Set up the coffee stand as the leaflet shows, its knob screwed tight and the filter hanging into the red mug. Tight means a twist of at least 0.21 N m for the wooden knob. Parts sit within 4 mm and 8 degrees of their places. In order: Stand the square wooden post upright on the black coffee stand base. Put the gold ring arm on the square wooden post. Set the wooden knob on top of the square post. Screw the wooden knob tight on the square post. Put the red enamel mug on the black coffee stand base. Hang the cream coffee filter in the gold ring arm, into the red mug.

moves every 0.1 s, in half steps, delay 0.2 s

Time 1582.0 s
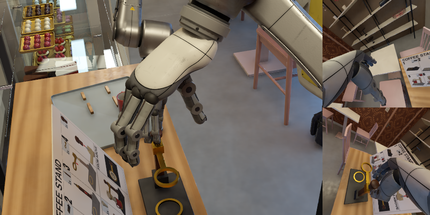C536 R483680471500600500473500404035t514525633i526576635m507576635r489543570e485583568 L491603374500600500583500556104t509510633i525388635m507387635r489387631e575600347

Rt501505500i500495500m500496500
hold
Rt501504500i500495500m500496500
Rt501503500m500496500
Rt500501500i499500500m500501500
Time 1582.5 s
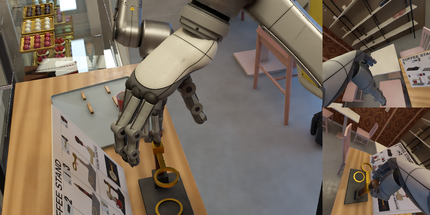C536 R483680471500600500473500404028t515529634i526572635m507572635r489543571e485583568 L491603375500600500583500556104t509510633i525388635m507387635r489387631e575600347

Rt501510498i499497499m500497499r500501498
Rt502519494i499492497m499493497r500500497
Rt502523492i499489496m499490496r500500497
Rt501514496i499493498m500494498r500500497
Rt501514496i499492498m500493498r500500497
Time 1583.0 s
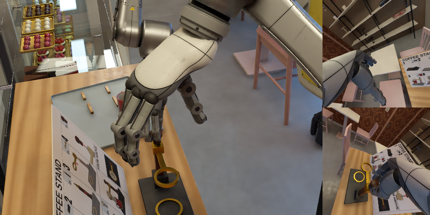C536 R483680471500600500473500404022t516532633i526569635m506570634r489543569e485583568 L491603375500600500583500556104t509510633i525388635m507387635r489387631e575600347

Rt501514496r500500497
Rt501515496r500500497
Rt501514496r500501497
Rt501514496m500494498r500501497
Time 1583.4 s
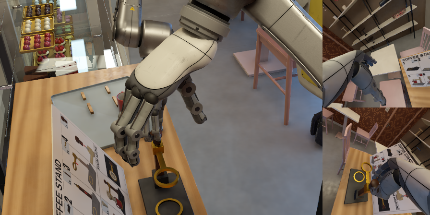C536 R483680471500600500473500404022t515532634i526569635m506570635r489544565e485583568 L491603375500600500583500556104t509510633i525388635m507387635r489387631e575600347

Rt500507498i499496499m500497499r500500499
Rt500501500i500501500m500500501r500499502
Rt500499500m500501500
Ri500501500
Ri500501500m500501500
Rt500499500i500502500m500502500
Rt499496500i500504500m500505500
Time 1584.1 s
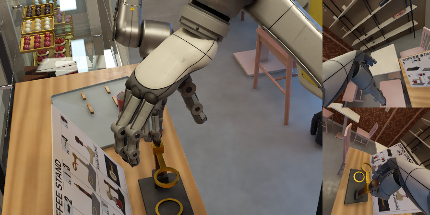C536 R483680471500600500473500404026t515529634i526571635m506572635r489543565e485583568 L491603374500600500583500556104t509510633i525388635m507387635r489387631e575600347

hold
Ri500503500r500500501
Ri500502500r500500503
Rr500500505
Ri500501500
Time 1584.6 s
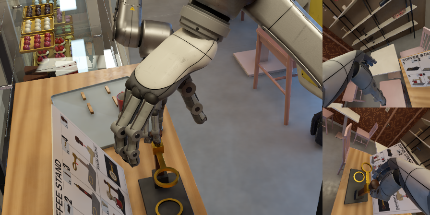C536 R483680471500600500473500404034t514525634i526575635m507576635r489543566e485583568 L491603374500600500583500556104t509510633i525388635m507387635r489387631e575600347

Rr500500503
Rm500501500r500500502
Rt500503500i499498500m500497500
Rt501504500i499496500m500496500
Rt501504500
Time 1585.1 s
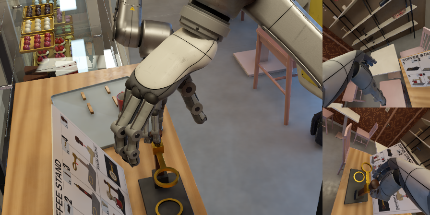C536 R483680471500600500473500404034t514526634i526576635m507576635r489543571e485583568 L491603374500600500583500556104t509510633i525388635m507387635r489387631e575600347

Rt501504500i500496500m500496500
Ri500497500m500496500
Rt500499500i500501500m500501500
Rt500508498i500498499m500497499r500500499
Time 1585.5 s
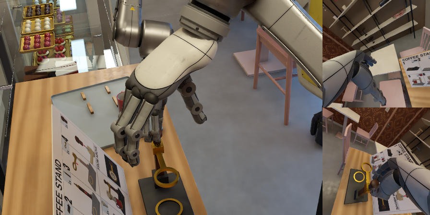C536 R483680471500600500473500404026t515529634i525571635m506571635r489543571e485583568 L491603375500600500583500556104t509510633i525388635m507387635r489387631e575600347

Rt501517495i499494498m500493497r500500497
Rt502523493i499490498m500490496
Rt502521493i499491498r500500497
Rt502522493i499490497m500489496r500500497
Rt501518495i499492498m500491497r500500497
Rt501514496i499494498m500493497r500500497
Rt501515496m499493498r500501497
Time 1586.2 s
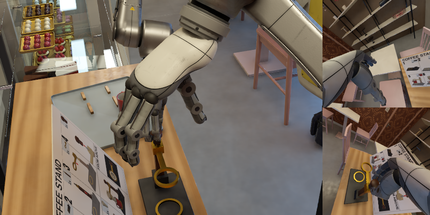C536 R483680471500600500473500404022t516532633i526569635m507570634r489543567e485583568 L491603375500600500583500556104t509510633i525388635m507387635r489387631e575600347

Rt501514496r500501497
Rt500507498i500497499m500497499r500500499
Rt500501500i500500501m501500500r500499502
Rt500499500i500501500m501501500
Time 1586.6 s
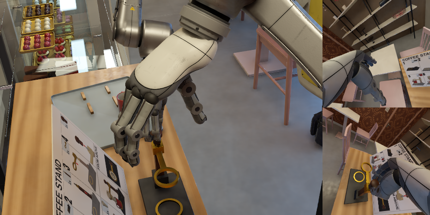C536 R483680471500600500473500404022t515531634i526570635m506570635r489544563e485583568 L491603375500600500583500556104t509510633i525388635m507387635r489387631e575600347

hold
Ri500501500m500501500
Rt500500499i500502500m500501500
Rt499497499i500504500m500505499
Rt499496500i500503500
Rm500503500
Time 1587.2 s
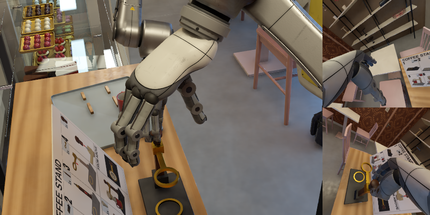C536 R483680471500600500473500404027t515529633i526572635m507572635r489543565e485583568 L491603374500600500583500556104t509510633i525388635m507387635r489387631e575600347

Ri500501501r500500503
Ri500502501r500500504
Ri500502500m500501500r500500505
hold
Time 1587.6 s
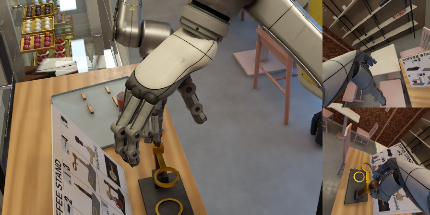C536 R483680471500600500473500404035t514525634i526575636m507576635r489543568e485583568 L491603374500600500583500556104t509510633i525388635m507387635r489387631e575600347

hold
Rt500503500i500495500m500497500r500500501
Rt501504500i500496500m500496500
Ri500496500
Rt500503500i500496500m500496500
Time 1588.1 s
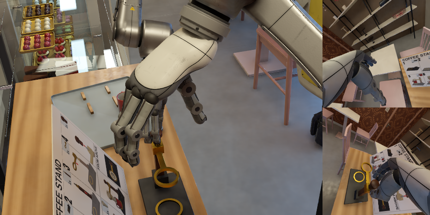C536 R483680471500600500473500404032t515526634i526574635m507575635r489543571e485583568 L491603374500600500583500556104t509510633i525388635m507387635r489387631e575600347

Rt500503500m500496500
hold
Rt500503500m499499500
Rt501512497i499494498m499496498r500501498
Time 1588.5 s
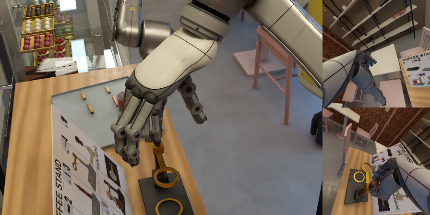C536 R483680471500600500473500404025t515529634i526570635m507571635r489543571e485583568 L491603374500600500583500556104t509510633i525388635m507387635r489387631e575600347

Rt502521494i498490497m499491497r500500497
Rt502522493i498490497m500491496r500500497
Rt501519494m500491497r500500497
Rt501514496i499492498m500493498r500500497
Rt500514496m500494498r500500497
Rt500513496r500500497
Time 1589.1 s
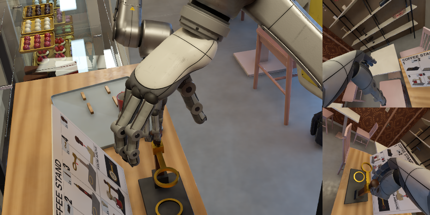C536 R483680471500600500473500404022t515531634i525569635m507570635r489544567e485583568 L491603375500600500583500556104t509510633i525388635m507387635r489387631e575600347

Rt500513497i499493498r500501497
Rt500507498i499496499m500497499r500500499
Rt500501500i500501500m499500500r500500502
Rt500499500m500501500
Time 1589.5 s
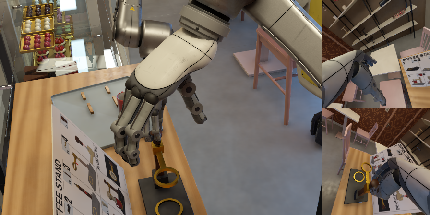C536 R483680471500600500473500404022t515531634i526569635m507570635r489544563e485583568 L491603374500600500583500556104t509510633i525388635m507387635r489387631e575600347

Ri500501500m500501500
Ri500501500m500501500
Rt500499500i500501500m500501500
Rt499496500i500505500m500505500
Rt499495500i500506500r500500503
Rr500500504
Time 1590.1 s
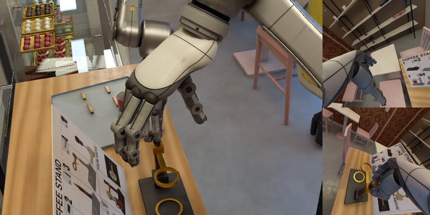C536 R483680471500600500473500404028t515528634i526572635m506572635r489544566e485583568 L491603374500600500583500556104t509510633i525388635m507387635r489387631e575600347

Rt500499500r500500504
Rm500501500r500500503
hold
hold
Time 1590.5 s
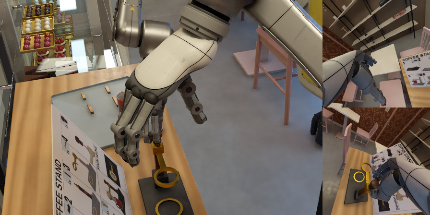C536 R483680471500600500473500404036t514525634i526577635m506577635r489544571e485583568 L491603374500600500583500556104t509510633i525388635m507387635r489387631e575600347

hold
Rt500503500i500497500m500497500
Rt501505500i500495500m500496500
Ri500495500m500496500
Rt501504500i500495500m500496500
Rt501503500i500496500m500496500
Rt500504499i499498499m500499499
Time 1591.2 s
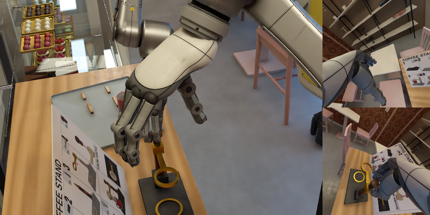C536 R483680471500600500473500404027t515529634i526572635m506573635r489544571e485583568 L491603375500600500583500556104t509510633i525388635m507387635r489387631e575600347

Rt501513496i499495498m500496498r500500497
Rt502521493i498491497m500492496
Rt502522493i499490497m500491497r500500497
Rt502521493i499489497m500490497r500500497
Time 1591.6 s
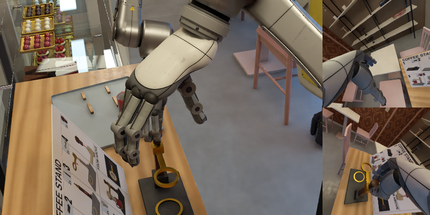C536 R483680471500600500473500404022t516532633i525570635m506570634r489544569e485583568 L491603375500600500583500556104t509510633i525388635m507387635r489387631e575600347

Rt501521494r500500497
Rt501521493i498489497r500500497
Rt501521493r500501497
Rt501511497i499495498m500495498r500500499
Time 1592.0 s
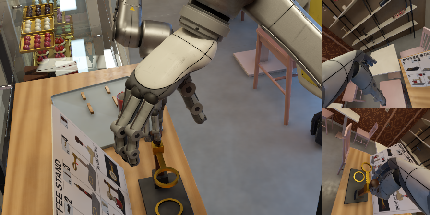C536 R483680471500600500473500404021t516532634i526569635m507570634r489544566e485583568 L491603375500600500583500556104t509510633i525388635m507387635r489387631e575600347

Rt500500499i501500500m500499500r500500502
Rt500499500i500501500m500501500
Ri500501500
Rt500501500i500501500m500501500
Rt500500499i500501500m500502500
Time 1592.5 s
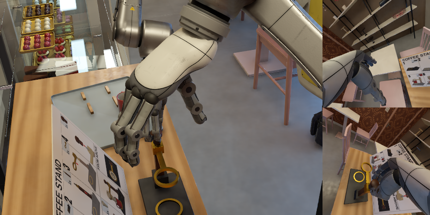C536 R483680471500600500473500404025t515529634i526570635m507571635r489544566e485583568 L491603374500600500583500556104t509510633i525388635m507387635r489387631e575600347

Rt500497500i500504500m500505500
Rt499496500
Rm500502500
Ri500502500m500501500r500499502
Ri500502500r500499504
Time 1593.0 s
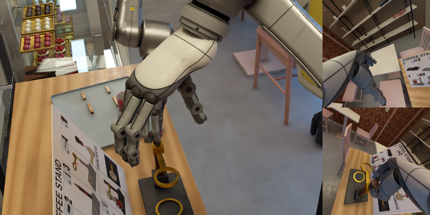C536 R483680471500600500473500404033t515526634i526574635m507576635r489544566e485583568 L491603374500600500583500556104t509510633i525388635m507387635r489387631e575600347

hold
Rr500500503
hold
Rt500502501i499498501m500497501
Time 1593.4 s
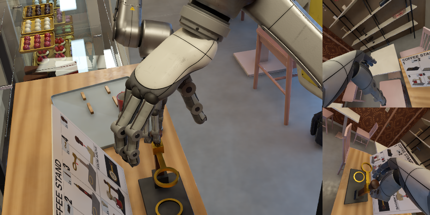C536 R483680471500600500473500404035t514525634i526576635m507576635r489543571e485583568 L491603375500600500583500556104t509510633i525388635m507387635r489387631e575600347

Rt501504501i499496501m500496501
Ri500496500m500496500
Rt501505500i500494500m500495500
Rt500504499i500497499m500497499
Rt501511497i499494498m500495498r500501498
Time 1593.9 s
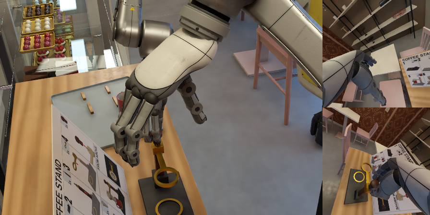C536 R483680471500600500473500404028t515529635i526572636m507572635r489543571e485583568 L491603374500600500583500556104t509510633i525388635m507387635r489387631e575600347

Rt502518494i499492497m500492496r500500497
Rt502520493i499491497m499491496r500500497
Rt502521493i499490497m499490496r500500497
Rt502521493r500500497
Rt501518495i498491498m500491497r500500497
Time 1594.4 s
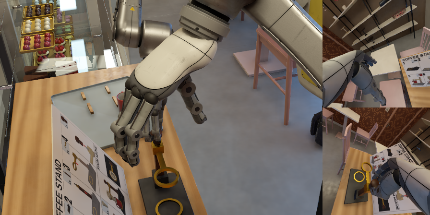C536 R483680471500600500473500404022t516532633i526569635m506570635r489543568e485583568 L491603375500600500583500556104t509510633i525388635m507387635r489387631e575600347

Rt501514496i499493498m500493498r500500497
Rt500514496m500494498r500501497
Rt500507498i500497499m500497499r500500499
Rt500501500i499500500m500500499r500500502
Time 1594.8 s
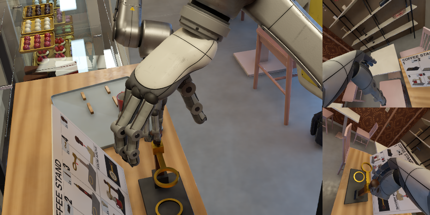C536 R483680471500600500473500404022t515531634i526569635m506569635r489544563e485583568 L491603374500600500583500556104t509510633i525388635m507387635r489387631e575600347

Rt500500499i500501500
Rt500500499i500501500m500501500
Rt500500499i500501500m500501500
Ri500501500m500502500
Rt499497500i500504500m500505500
Rt499496501m500504500
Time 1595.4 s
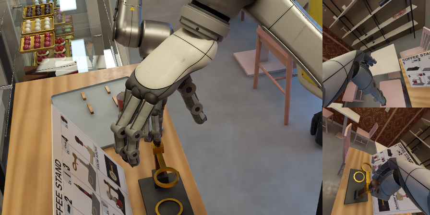C536 R483680471500600500473500404026t515529633i526571635m506572635r489544566e485583568 L491603374500600500583500556104t509510633i525388635m507387635r489387631e575600347

Rm500502500
Ri500502500m500501500r500500502
Ri500502500r500500504
Rm500501501r500500504
Rr500500503
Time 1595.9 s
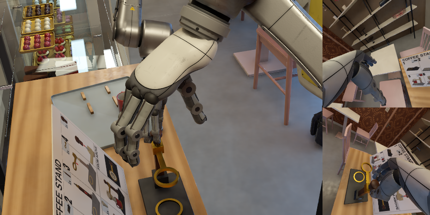C536 R483680471500600500473500404034t514525634i526575635m506575635r489544566e485583568 L491603374500600500583500556104t509510633i525388635m507387635r489387631e575600347

Rr500500502
Rt501504500i500498500m500497500
Rt501505500i500496500m500495500
Rt501505500m500495500
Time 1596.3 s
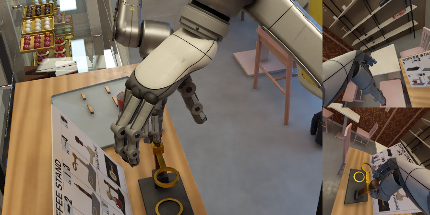C536 R483680471500600500473500404034t514525634i526576635m506576636r489544571e485583568 L491603375500600500583500556104t509510633i525388635m507387635r489387631e575600347

Rt501504500i500496500m500495500
Rt500499500i500496500
Rt500503499i499500500m500498499
Rt501511497i499497499m500495498r500500498
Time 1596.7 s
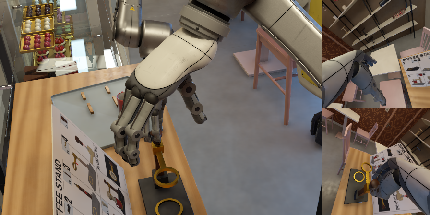C536 R483680471500600500473500404025t515529634i526571635m506571636r489544571e485583568 L491603375500600500583500556104t509510633i525388635m507387635r489387631e575600347

Rt501512497m500496498r500500497
Rt501511497m500495498r500500497
Rt501512497i500496499m500494498r500500497
Rt501514496i499495498m500493497r500500497
Rt501515496i499494499m500492497r500500497
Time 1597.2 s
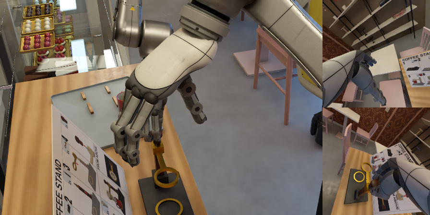C536 R483680471500600500473500404023t515531633i525570635m506570635r489544568e485583568 L491603375500600500583500556104t509510633i525388635m507387635r489387631e575600347

Rt501516496r500500497
Rt500508499i500497500m500496499r500500499
Rt500499500i500500499m500500501r500500502
Ri500501500m500501500
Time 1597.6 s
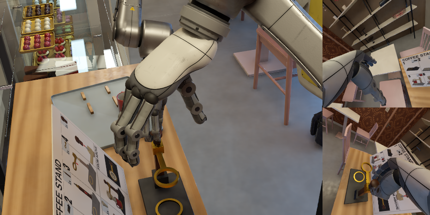C536 R483680471500600500473500404023t515531634i525570635m507570635r489544564e485583568 L491603375500600500583500556104t509510633i525388635m507387635r489387631e575600347

hold
Rt500500499i500501500m500501499
Rt500499500i500502500m500502500
Rt500497500i500503500m500504500
Rm500503500
Rm500503500
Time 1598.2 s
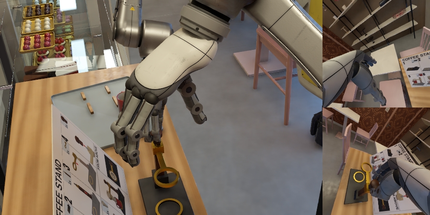C536 R483680471500600500473500404029t515528634i525573635m507573635r489544567e485583568 L491603374500600500583500556104t509510633i525388635m507387635r489387631e575600347

Rt500499500i500502500m500502500r500500502
Rt500499500m500502500r500500503
Ri500502500r500500504
Rt500499500
hold
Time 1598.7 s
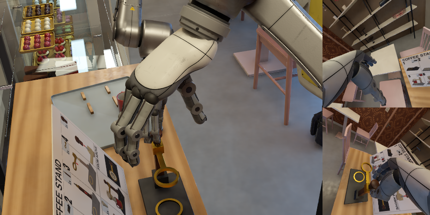C536 R483680471500600500473500404034t515526634i525575635m507576635r489544569e485583568 L491603374500600500583500556104t509510633i525388635m507387635r489387631e575600347

Rt500502500i500498500m500497500
Rt501504500i500497500m500495500
Ri500497500
Ri500497500m500495500
Rt500503500i500497500
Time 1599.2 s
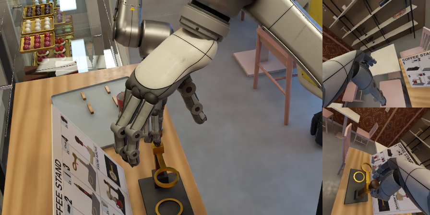C536 R483680471500600500473500404028t515529634i525573635m507572635r489544571e485583568 L491603375500600500583500556104t509510633i525388635m507387635r489387631e575600347

Rt500498500i500497500m500497500
Rt500501500i500501500m500499499
Rt500507498i500498499m500496498r500500498
Rt501511498i500497499m500495498r500500497
Rt500509498r500500497
Rt500510498m500494498r500500497
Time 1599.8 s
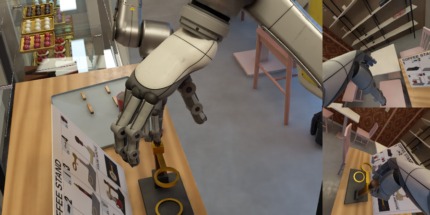C536 R483680471500600500473500404024t515530634i525570634m507570635r489544570e485583568 L491603374500600500583500556104t509510633i525388635m507387635r489387631e575600347

Rt500512497i499496499m500493498r500500497
Rt501514496i499495499m500492497r500500497
Rt501514496r500500497
Rt501515496i499494499m499491497r500501497
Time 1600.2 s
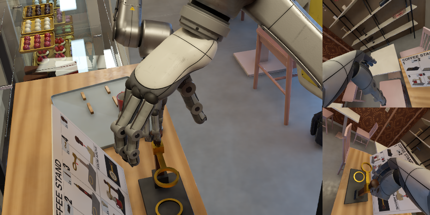C536 R483680471500600500473500404023t515531634i526570634m507569635r489544566e485583568 L491603375500600500583500556104t509510633i525388635m507387635r489387631e575600347

Rt500507498i500497499m500495498r500500499
Rt500499500i500500499m501500500r500500502
Ri500501500m500501500
Ri500501500m500501500
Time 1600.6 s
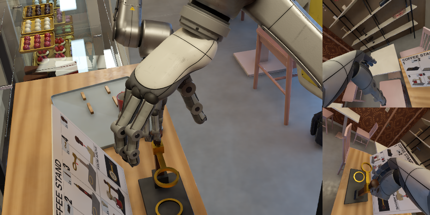C536 R483680471500600500473500404023t515530634i526569635m507569635r489544563e485583568 L491603375500600500583500556104t509510633i525388635m507387635r489387631e575600347

Rt500499500i500502500m500501500
Ri500502500m500502500
Rt500497500i500504500m500504500
Ri500502500
Rm500503500r500500501
Ri500501501m500503500r500499503
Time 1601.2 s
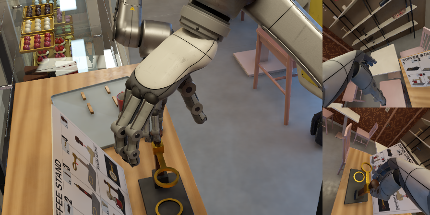C536 R483680471500600500473500404030t515527634i526573634m507573635r489544565e485583568 L491603374500600500583500556104t509510633i525388635m507387635r489387631e575600347

Rt500499500i500502501m500502500r500499504
Ri500502501r500500504
Rr500500503
Ri500501500
